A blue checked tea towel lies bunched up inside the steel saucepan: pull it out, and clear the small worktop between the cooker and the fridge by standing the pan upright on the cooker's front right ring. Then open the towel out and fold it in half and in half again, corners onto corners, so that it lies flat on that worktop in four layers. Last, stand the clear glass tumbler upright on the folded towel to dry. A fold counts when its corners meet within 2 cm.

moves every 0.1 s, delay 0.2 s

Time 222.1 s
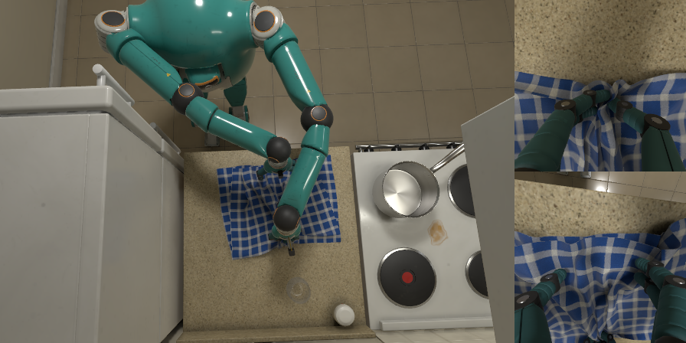C579 R514784303504599490598498519093t500445646i512555647m488555647e447726346 L521788249507597477401504485003t500518643i512505642m488489641e540731333

R488498499506500502500t500503500i500489500m500489500 L502504501t500515503i500469503m500484504
R488498499506500502500t500504500i500495500m500496500 Lt500514503i500474501m500484504
R488499499506500502500t500506500i500495500m500495500 L501503500t500511502i500482500m500487503
R489499499505500501500t500498500 L501499501i500487500m500490503
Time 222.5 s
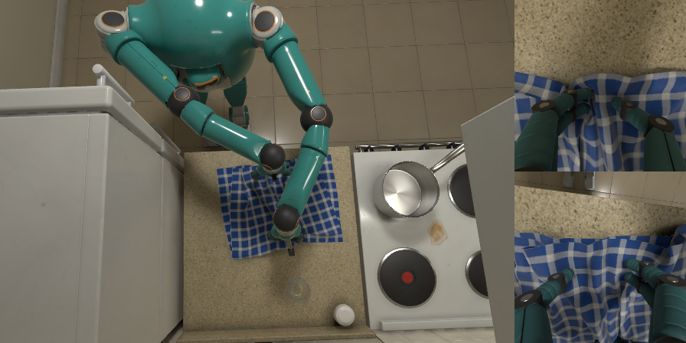C579 R508783303502600499598499519071t500454646i512541647m488542647e445726344 L521788249508597478401504485032t500526644i512476646m488477645e540731333

R494499499503500501500t500509499i500488498m500488498 L502488502t500503501i500494500m500496501
Rt500502500i500498500m500498500 L504476504t500492499i500506500m500506499
Rt500514498i500492499m500492499 L508468513501502503500t500481495i500516498m500516496
R500501501t500501500i500504501m500504501 L512470523504505505500t500473491i500524496m500522494
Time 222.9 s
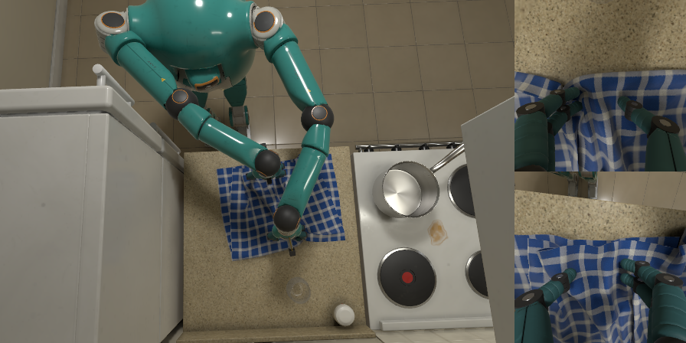C579 R505783302500600505598499519058t500459645i512534646m488534646e443726343 L522784249508597478401505485051t500533646i512463646m488467648e540730333

Rt500499500i500504500 L517478533506507507500t500504501i500502501m500498501
L520487541507509509500m500491502
L521493546508510511500
L519495547508511511500
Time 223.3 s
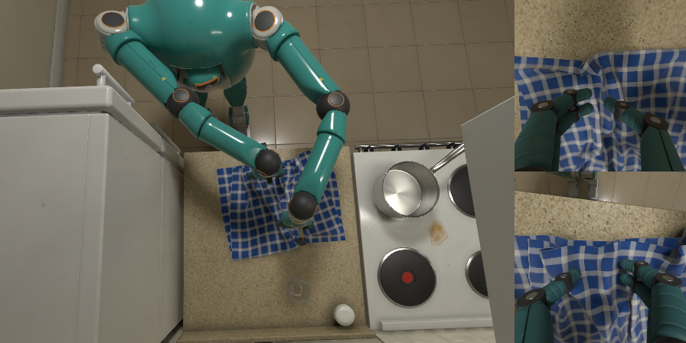C579 R505783303500600505598499519057t500462645i512536647m488536647e444726343 L528772261498599484400497493022t500518643i512478645m488480645e550724339

L514498547507511509500
L510500549506511507500
L507503550506512505500
L504505549505512505500
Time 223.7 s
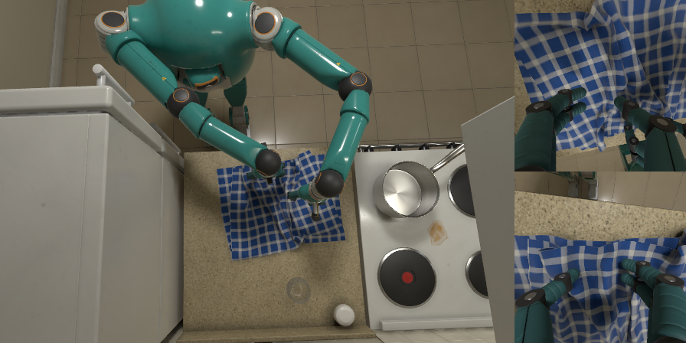C579 R505783303500600505598499519059t500461645i512538646m488537647e444726343 L534770282483598495402483508039t500529646i512472647m488472646e566723353

L501506547504511505500
L501506543504510504500
L501505534504508503500
L500503522503505502500
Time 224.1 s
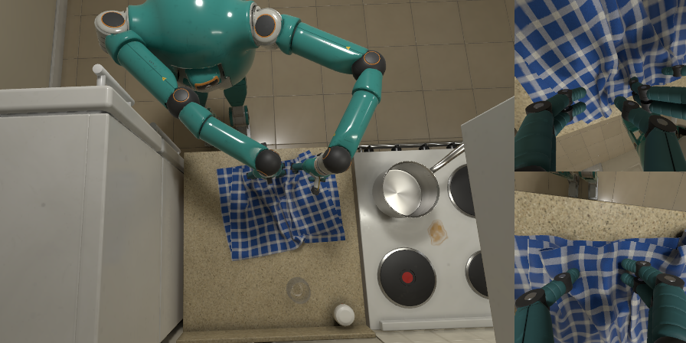C579 R505783303500600505598499519059t500461645i512538646m488537647e444726343 L536772303476597504406476524039t500529646i512472647m488472646e576722368

L500502510501503501500
hold
L500501500
hold
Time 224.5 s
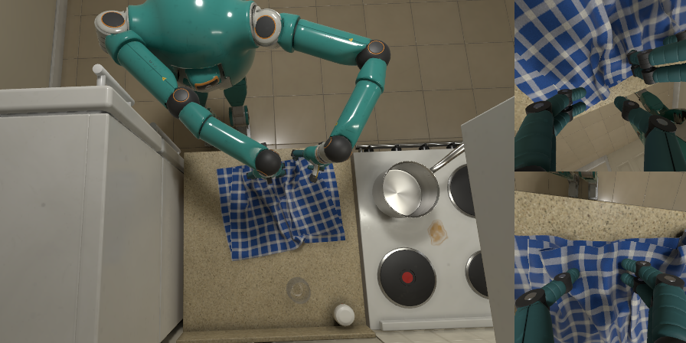C579 R505783303500600505598499519059t500461645i512538646m488537647e444726343 L536773311475596508408474530039t500529646i512472647m488472646e580720375

hold
L500500500
hold
R500500501
hold
R499500500
hold
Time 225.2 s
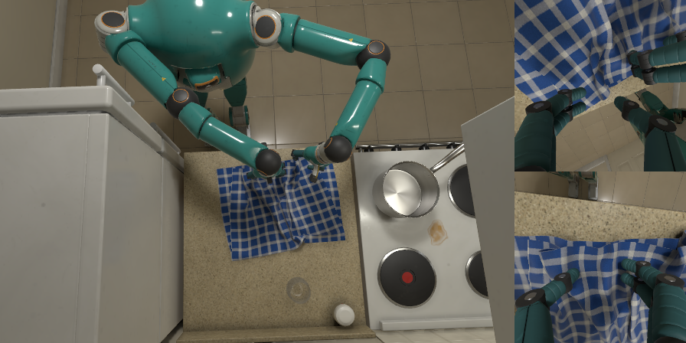C579 R505783303500600505598499519059t500461645i512538646m488537647e444726343 L536773311475596508408473530039t500529646i512472647m488472646e580720375

hold
L498508498500500501500e499499498
L496516496
L496518496
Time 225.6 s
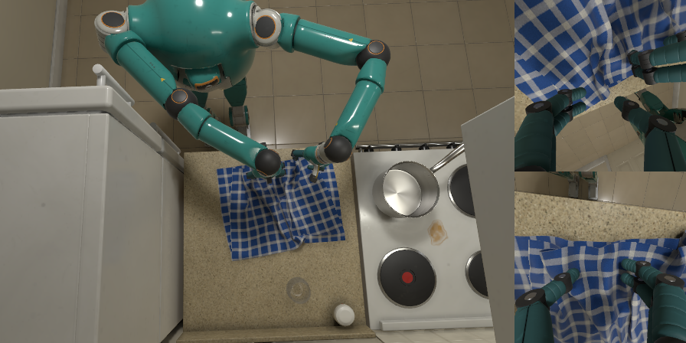C579 R504783303500600505598499519059t500461645i512538646m488537647e443726342 L536773311474596508408473530039t500529646i512472647m488472646e580720375

L497517498
L497515499
L497513500
L499507500
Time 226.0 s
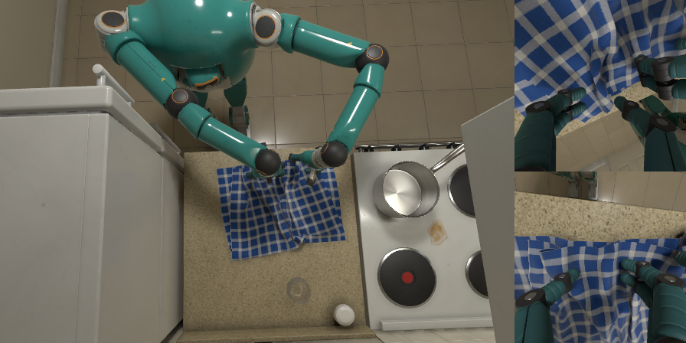C579 R505783303500600505598499519059t500461645i512538646m488537647e443726343 L534781310474596508409473530039t500529646i512472647m488472646e579722374

L500502500
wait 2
Lt500495500i500505500m500504500
hold
Lt500495500i500505500m500504501
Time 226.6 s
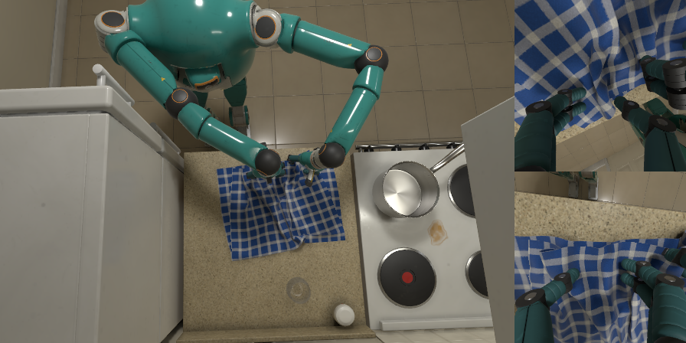C579 R504783303500600505598499519059t500461645i512538646m488537647e443726343 L534784310474596508409473530039t500529646i512472647m488472646e579723373

Lt500495500i500505500m500504501
Lt500495500i500505500m500505500
Lt500495500i500505500m500506500
Lt500495500i500505500m500506500
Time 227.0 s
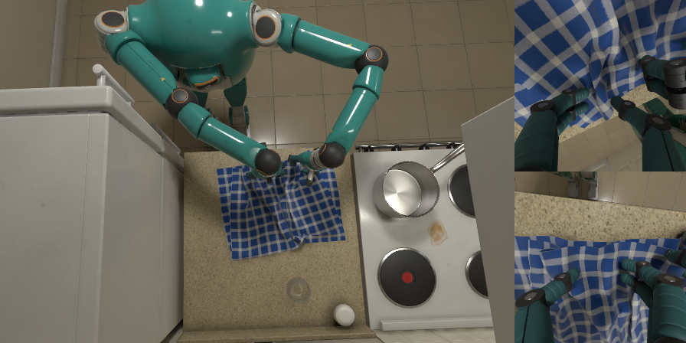C579 R504783303500600505598499519059t500461645i512538646m488537647e443726343 L534784310474596508409473530029t500523646i512478647m488476647e579723373

Lt500495500i500505500m500506500
Lt500495500i500506500m500506500
Lt500495500i500506500m500506500
Lt500495500i500506500m500506500
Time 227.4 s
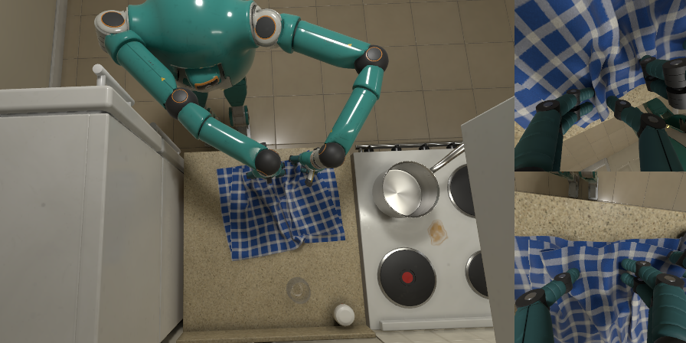C579 R504783303500600505598499519059t500461645i512538646m488537647e443726343 L534784310474596508409473530016t500517646i512484647m488483647e579723373

Lt500495500i500506500m500506500
Lt500495500i500506500m500506500
Lt500495500i500506500m500506500
Lt500495499i500506499m500507499
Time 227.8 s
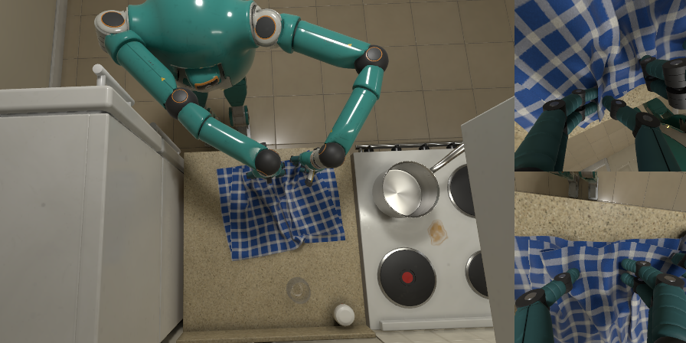C579 R504783303500600505598499519059t500461645i512538646m488537647e443726343 L534784310474596508409473530003t500511646i512490647m488490647e579723373

Lt500494499i500508499m500507499
Lt500492497i500508497m500507497
Lt500480490i500517492m500516492
Lt500470482i500525486m500524487
Lt500468480i500527485m500525486
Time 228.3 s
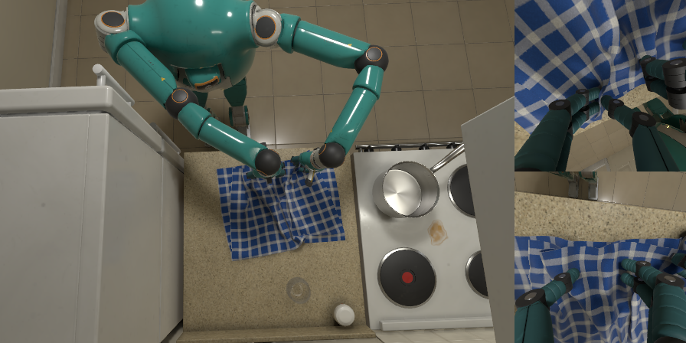C579 R504783303500600505598499519059t500461645i512538646m488537647e443726343 L534784310474596508409473530000t500508646i512493648m488494648e579723373

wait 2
L504501501500498500500
L508501502500496499500
L509501503501495498500
L509501503501496498500
L509501503501496499500
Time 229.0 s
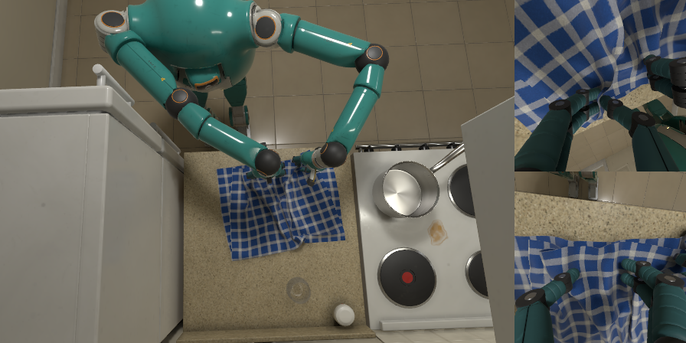C579 R504783303500600505598499519059t500461645i512538646m488537647e443726343 L536784310474596507408473527000t500507646i512494648m488494648e580723374

L509501503500495499500
L509501503500495498500
L508501502501496498500
L505500501
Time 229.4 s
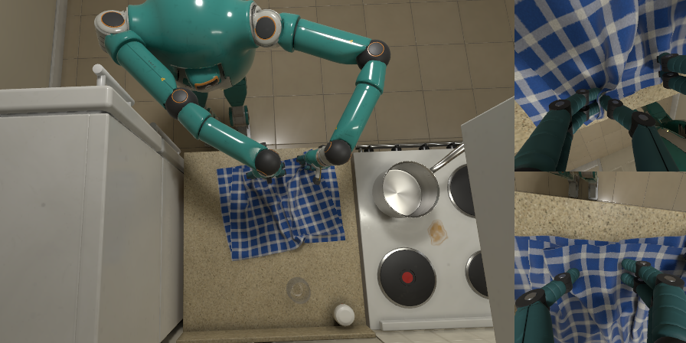C579 R504783303500600505598499519059t500461645i512538646m488537647e443726343 L540784311476597507405475520000t500507646i512494648m488494648e581722377

hold
hold
hold
Rt500502500i500498500m500497499
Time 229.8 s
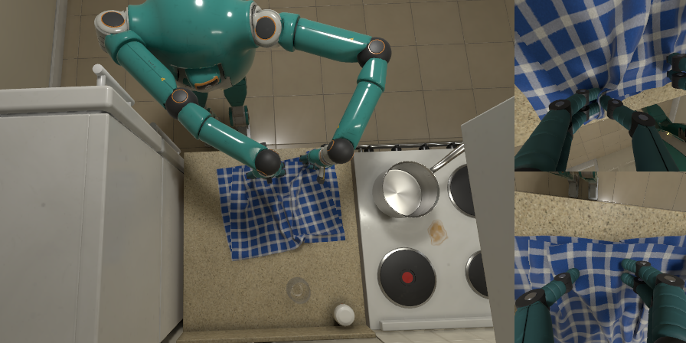C579 R504783303500600505598499519059t500461645i512538646m488537647e443726343 L542784312477597507404476516000t500507646i512494648m488494648e581721378

Rt500505500i500495500m500495499 L500499500t500477486i500519489m500518490
Rm500495500 Lt500498495i500500496m500499496
Rt500505500i500495500m500495500 L500497500t500516499i500484498m500483499
Rt500505500i500495500m500495500 L501489499t500520500i500480499m500480499
Rt500505500i500495500m500496500 L500480498t500520502i500481501m500481501
Rt500503500i500498500m500498500 L498469491499498499500t500509501i500491501m500491501
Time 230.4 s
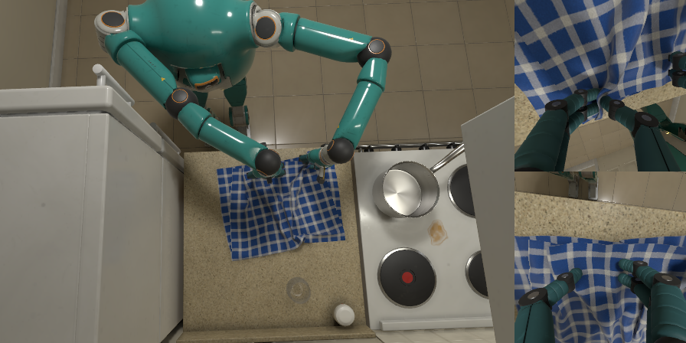C579 R505783303500600505598499519048t500467645i512533646m488532646e443726343 L542783312477597507404476516010t500515644i512487646m488487646e581721378

Rt500509498i500493499m500493499 L496464482498496498500t500502500
Rt500503500i500498500m500498500 L492475467497493497500
R501500500t500499500m500500501 L489490454496490495500
R505501501498501499500t500496501m500502501 L487498448495489494500e478506459
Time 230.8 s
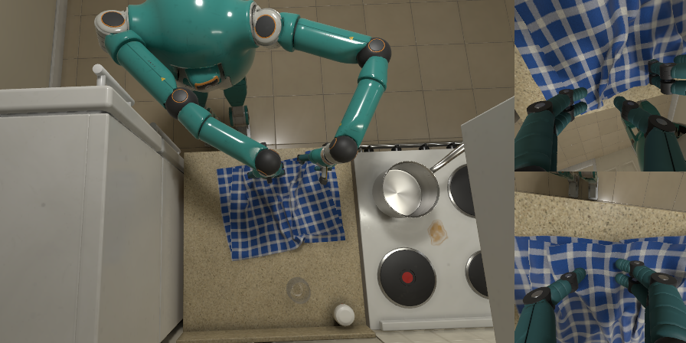C579 R504782303500600505598499519039t500472645i512529646m488528646e443726343 L541771308478597504403478514037t500528646i512474647m488474647e580719375

R509501503496502498500 L486499447495489494500e474502460
R509502503496502498500i500501500 L484501449494488493500
R510502504496501499500 L482503450494488491500
R511502505495501499500 L480507450494489490500
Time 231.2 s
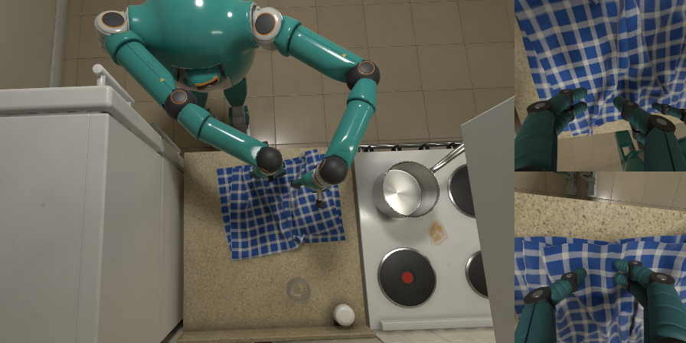C579 R507783304501600502598498518039t500471645i512527646m488527647e442725342 L536769286486599496401486499037t500527645i512474647m488474647e570722358

R511502504495502498500 L479509451493489490500
R510502503495502498500 L479510456493490490500
R510502504496501499500 L482512464495491491500
R507501503498501499500 L489515475497495495500
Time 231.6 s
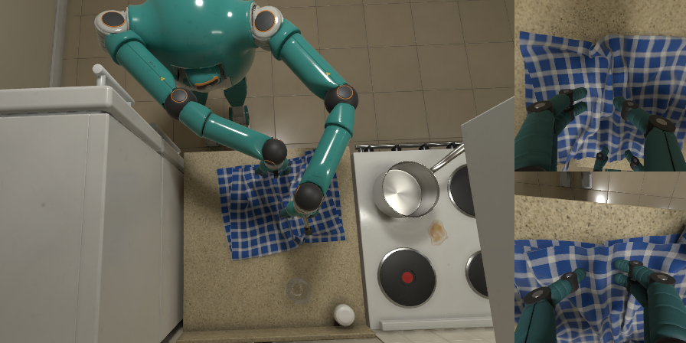C579 R511784305503600495599498516039t500471645i512528646m488527647e443725342 L528771264501599486402498483037t500527645i512474647m488474647e554723342

L494517485
L498512493
hold
L499500500499500500500
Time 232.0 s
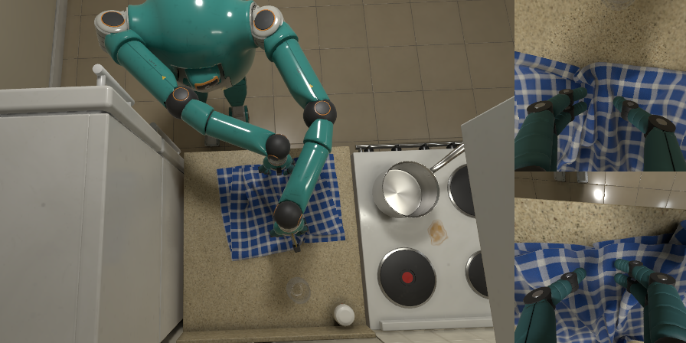C579 R514784306504600491599497514039t500471645i512528646m488527647e444725343 L522777253510598483403505475037t500527645i512474647m488474647e540726333

hold
R500500500
Rt500497500i500503500m500503500 L501501500
R499501500499499500500 L501506501
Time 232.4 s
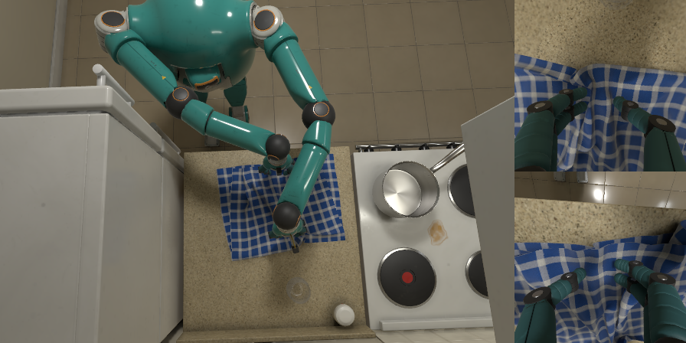C579 R514784306504600491599497514039t500471645i512528646m488527647e444725343 L522778252510598482403505475037t500527645i512474647m488474647e540726333

R498501500499498501500t500498500i500502500 L501512502
R498502499500498501500 L501516502
R499502500500497500500 L501515502500500499500
R499503500 L499511501
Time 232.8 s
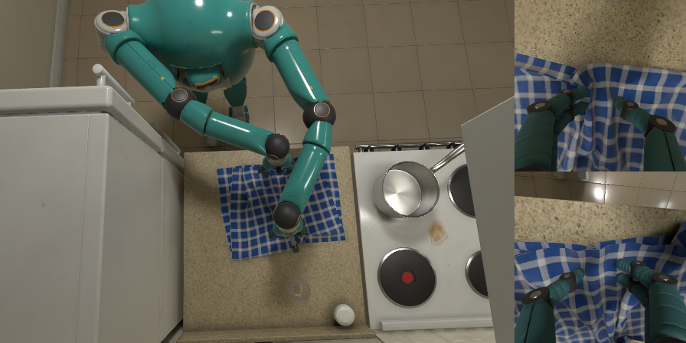C579 R513784306504599491599497515044t500469645i512530646m488530647e443725342 L522780252510598482403505475037t500527645i512474647m488474647e541727334

R499503500 L497506500
R499504501 L496505500
R500504500 L497505500
L498503500
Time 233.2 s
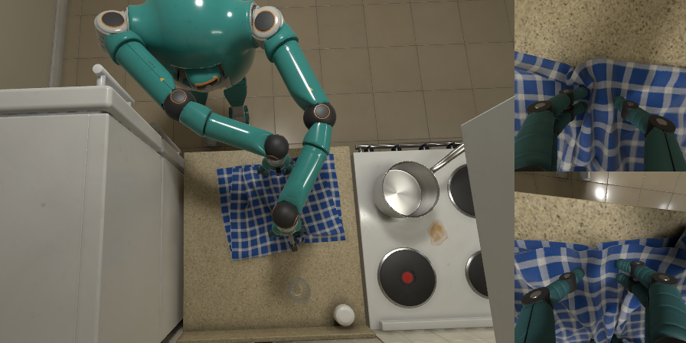C579 R513786306504599491598497518044t500469645i512530646m488530647e442725342 L522785253511598482403506475037t500527645i512474647m488474647e542730334

L499501500
hold
hold
hold
R500502500 L500502500
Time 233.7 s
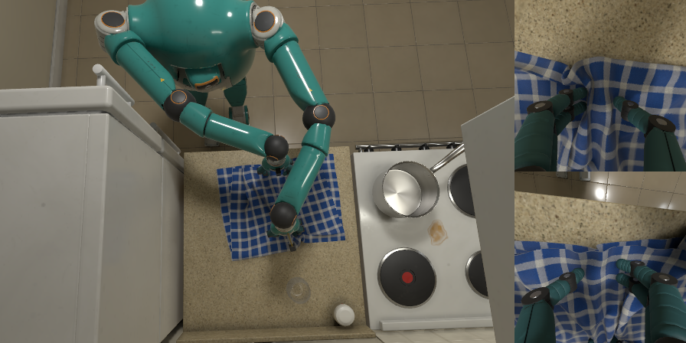C579 R513787306504599491598497518044t500469645i512530646m488530647e442726342 L521787253511598482403506475037t500527645i512474647m488474647e541730334

R500504500 L500504499
R500505500 L500505499
R500504499 L501505499
R500505499 L501506499
R500506499 Lm500501500
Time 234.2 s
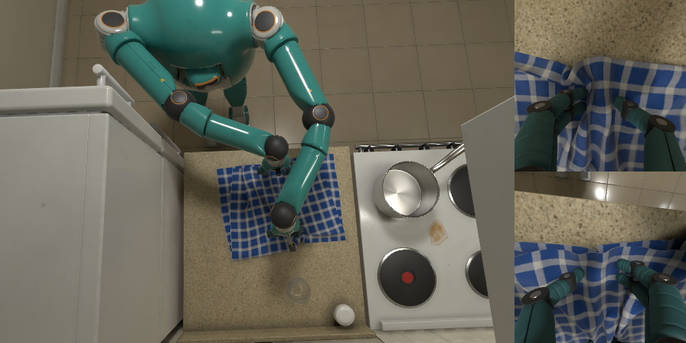C579 R513788306504599491598497518044t500469645i512530646m488530647e442726342 L521787253511598482403506475036t500527645i512474647m488473647e541731333

hold
R500505499500500501500i500500501
Lt500501501m500502500
Rt500499501
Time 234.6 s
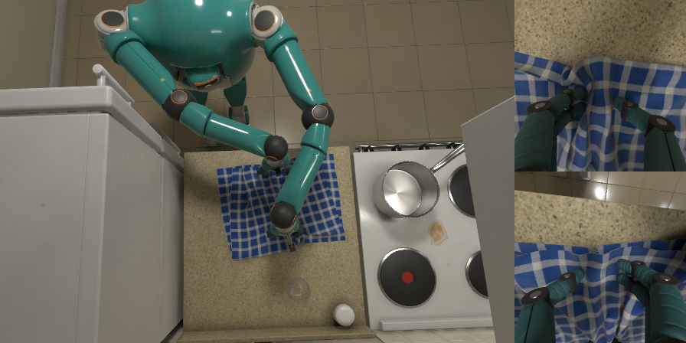C579 R513788306505599491598497518044t500469645i512531646m488530647e442727342 L521787253511598481403506475036t500527645i512474647m488473647e541731333

hold
Lm500503500
L502506499500499500500t500502501m500503499
Rt500498500
Ri500500501 L502506499500500501500
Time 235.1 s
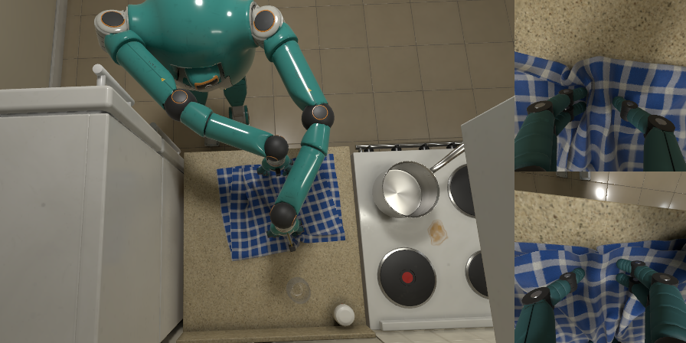C579 R513788306504599490598498518044t500469645i512531646m488530647e442727342 L521787253510598481403506475036t500526645i512474647m488473647e541731333

Lm500502500
Rt500498501
R500505499 L501505499t500502501
Lm500501501
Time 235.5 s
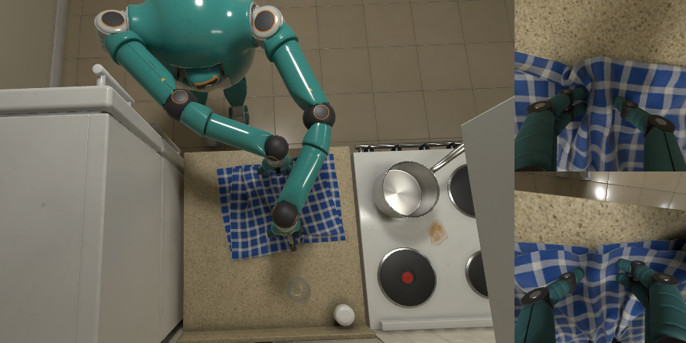C579 R513788306504599490598498518045t500469645i512531646m488530647e442727342 L521788253509598481403504475035t500527645i512474647m488475646e542731334

hold
Lm500500501
Rt500503501i500496501m500495500 Lt500497501i500505500m500504501
R502505499t500505500i500495500 Lt500495500
R504505500t500506500i500495500m500494500 L501506499t500494500i500506500m500505500
R505505500t500506500i500495500m500494500 Lt500493499i500506500m500506500
R505505500t500506500i500495501m500494500 Lt500494500i500506500
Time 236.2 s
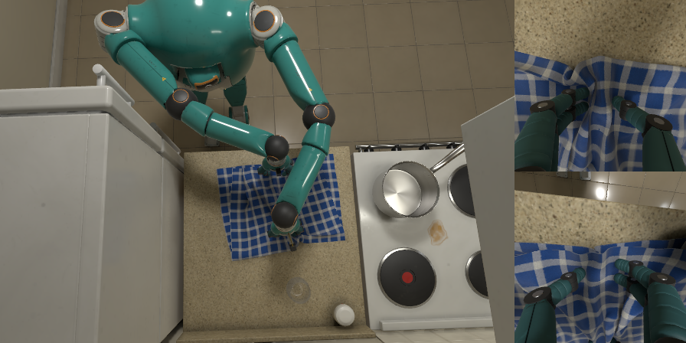C579 R513788306504599490598498518039t500471646i512528646m488526647e443727343 L521787253509598481403504475031t500525646i512478647m488476647e541731334

R504505500t500506500m500494500 Lt500494500i500506500m500505500
R504505500t500506500i500496501m500494500 Lt500494500i500506500m500505500
R504505500t500506500i500495500m500494500 Lt500494500i500506500m500506500
R504505500t500506500i500495500m500494500 Lt500494500i500506500
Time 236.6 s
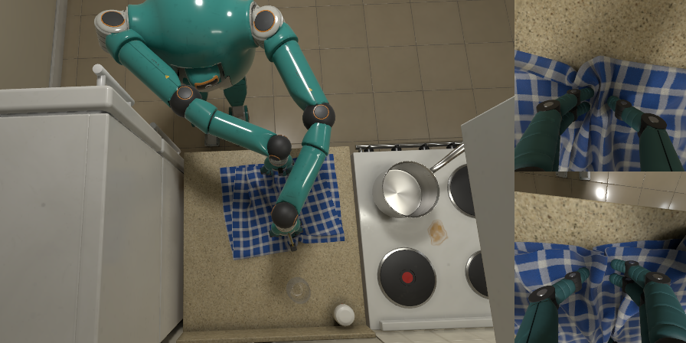C579 R515788306504599490598498518027t500477646i512522646m488520647e446728345 L521787253510598481403505475019t500518646i512484647m488478647e541731334

R503505500t500506499i500495500m500494499 Lt500494500i500506500m500501500
Rt500506500m500494500 Lt500493499i500506499m500499500
Rt500506500i500496501m500494500 Lt500493499i500507499
Rt500505500i500496501m500495500 Lt500493499i500507499
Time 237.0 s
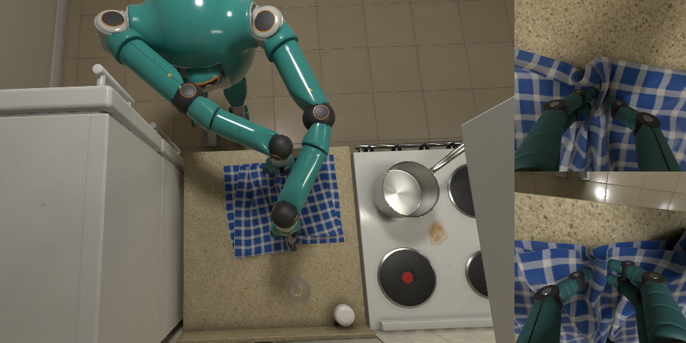C579 R516788307504599490598498518016t500482646i512517646m488513647e448728347 L521787253510598481403505475010t500512646i512490647m488480647e541731334

Rt500500499i500495500m500494499 Lt500498499
R501505499i500495500m500493499 Lt500492497i500507497m500505499
Ri500500501 L501507499t500481490i500516492m500514496
Ri500501500m500494500 Lt500472483i500523487m500521492
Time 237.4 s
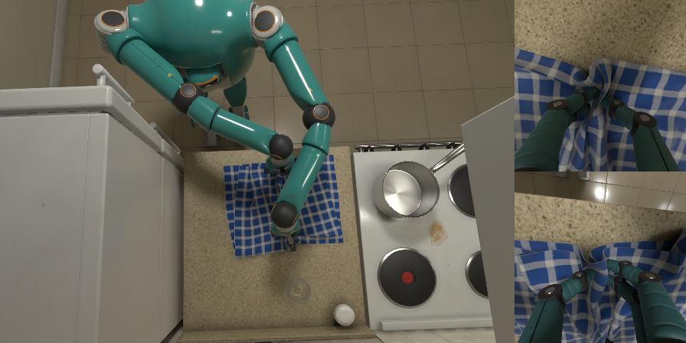C579 R516788307504599490598498518009t500485646i512514646m488508647e448728347 L521787252510598481403504475007t500510646i512492648m488479646e541731334

Rm500494499 Lt500471482i500525487m500521492
Rt500506498i500496499m500495497
Rt500517493i500488496m500488493 L500506500
Rt500526487i500480492m500481489
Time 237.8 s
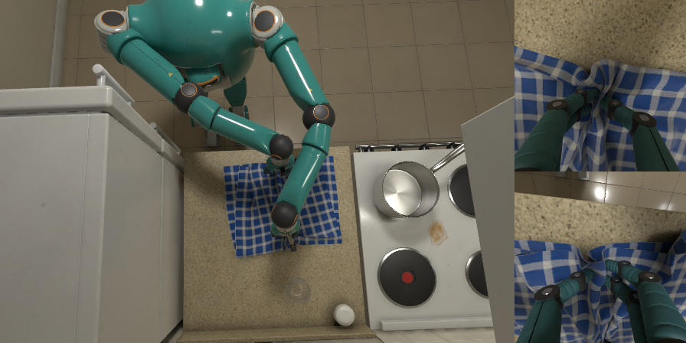C579 R516788307504599490598498518008t500483645i512513646m488504647e448728348 L521788252510598481403505474001t500507645i512492647m488485645e541731334

Rt500526486i500480491m500480489
Rt500525486
hold
hold
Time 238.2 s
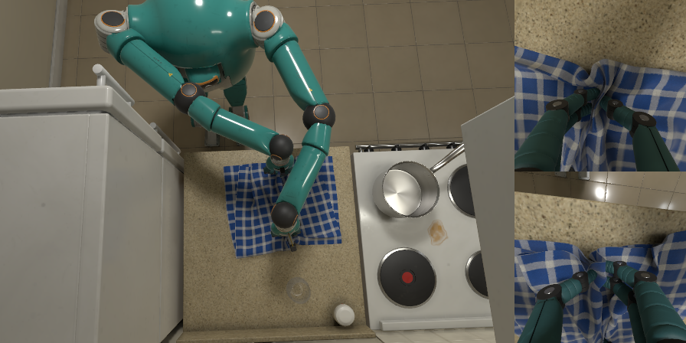C579 R516788306504599490598498518000t500488644i512506644m488502645e448728348 L521788252510598480403505474001t500507645i512492647m488485645e542731334

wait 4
R499492501499500501500 L501495501500500501500
R499479502497500502500 L502483502500499502500
R499465504495499503500 L505467503500498503500i500525487
R498455507495498504500 L507457506499497504500t500478487i500521490m500512495
R497453509500493501500m500479489 L510454510499494503500t500484491i500516492m500507497
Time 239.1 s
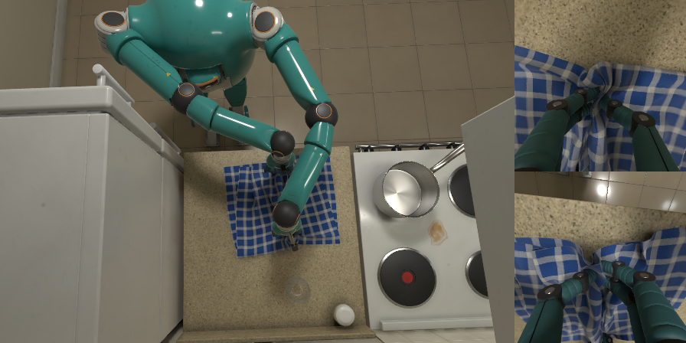C579 R516782307502599487598501518000t500489643i512504644m488502645e447725347 L522782253508598481404503473000t500506645i512492647m488487645e543730334

R495455509506488498500 L513455513500490501500t500485492i500516493m500507498
R494455508509486497500 L515455513501488501500t500482490i500518492m500509497
R494456510509486497500t500524487 L516456515501489501500t500479488i500520490m500512495
R494461513506485498500m500479488 L517461519500488501500t500477486i500522489m500514494
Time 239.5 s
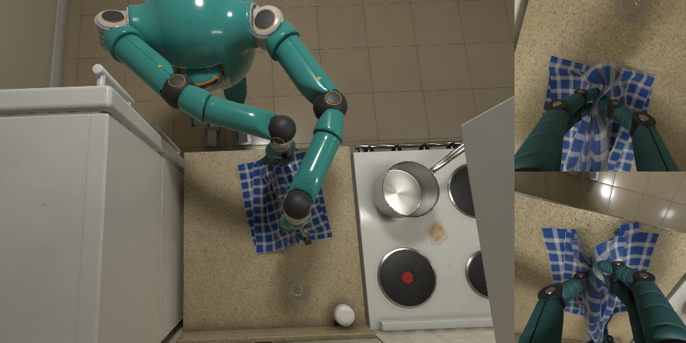C579 R514761310503599489595500531000t500489643i512504643m488502646e444713346 L526762258507598480407499463000t500506645i512492647m488486645e547720338

R493468513504485499500 L517468522500487501500t500475484i500524488m500516493
R493476511502485502500i500485492 L518476525499485502500t500474483i500525487m500517493
R494482510500484504500 L519481528499483502500
R495485512499483504500 L519484531499483503500
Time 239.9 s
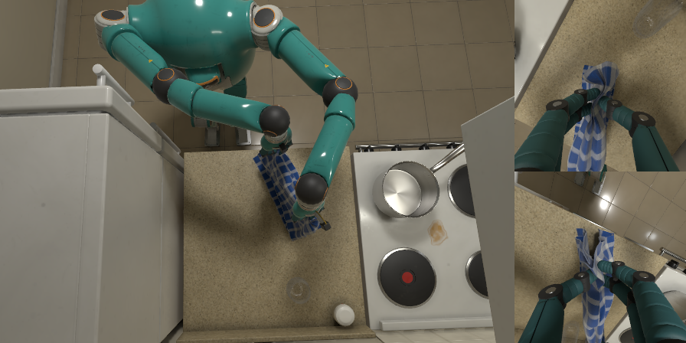C579 R511745316507600498586495552000t500490643i512504644m488502646e441705346 L534746266509598481416497446000t500505645i512492647m488486645e553712343

R494485512498483504500 L519485531498483503500
R492486511498483504500 L519486531498482502500
R493487511498483504500 L518487532499483503500m500516493
R493489511498483504500 L517487533499483503500
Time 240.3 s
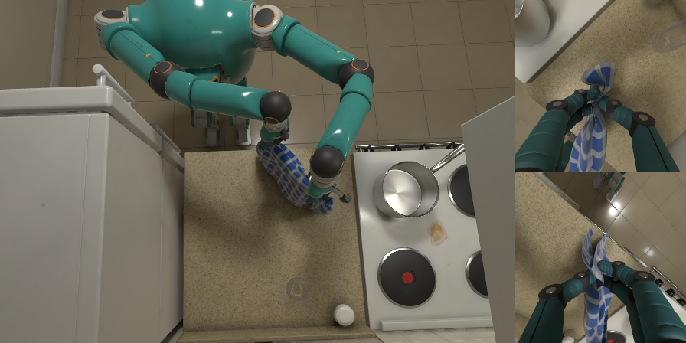C579 R509738321502600497569501572000t500490643i512504644m488502646e440700348 L542738280510597480433491426000t500505644i512492647m488487645e563709354

R494491512498484504500 L516489534499482503500
R493492512502484505500 L514492536498482502500
R493494512506485506500 L512496539498483502500
R494497511508486506500 L510498542498483502500
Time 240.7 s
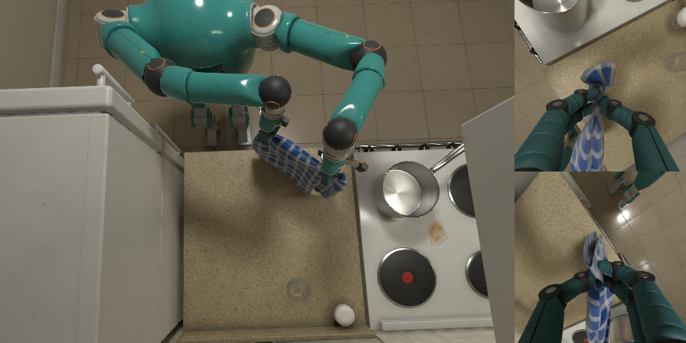C579 R506733326497600493549507587000t500490643i512504644m488502646e438696348 L549732294511597480455486412000t500505644i512492647m488487645e571707366

R495498510508486506500 L508500543497482502500
R495500510508485506500 L507501543497482501500
R495501511507485506500e510501511 L507501543498483501500
R495503510507486505500 L506503541498483502500
